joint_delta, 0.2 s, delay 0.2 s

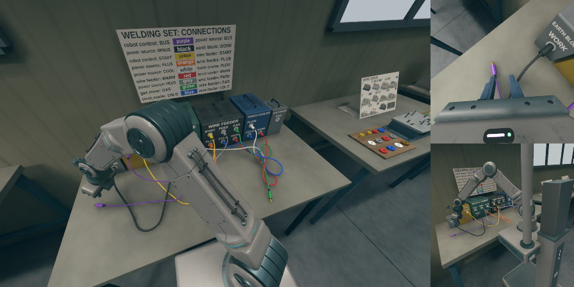R joints -37 35 15 97 -8 23 -5, 471 477 99, 22 37 -90, 86 -52 0, 29. Torso joints 513. Base. Camera 3 126 681, 71 -21 -67, -29 -96 0

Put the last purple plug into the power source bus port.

R488564525441483510458500 B500500500
